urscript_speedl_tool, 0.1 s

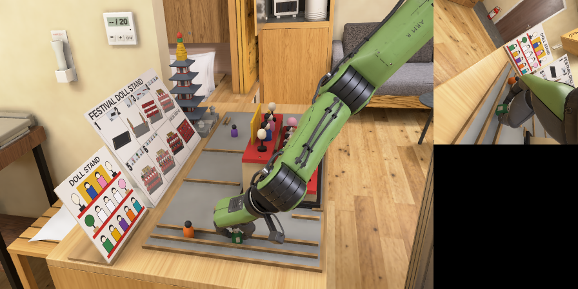R 4 559 669, 10 90 43, -97 -1 25, 10, tips 15 30 124, 15 64 126, 7 44 70, -10 41 62. Base. Camera 592, -3 45 89, 100 7 0

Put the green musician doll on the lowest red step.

speedl(in_tool([-0.064, 0.061, -0.129, -0.27, -0.07, -0.06]), a=5)
rq_move(255)
set_thumb([0.000, 0.000, 0.000])
set_index([0.000, 0.000, 0.000])
set_middle([0.000, 0.000, 0.000])
set_ring([0.000, 0.000, 0.000])
set_base([0.000, 0.000, 0.00])
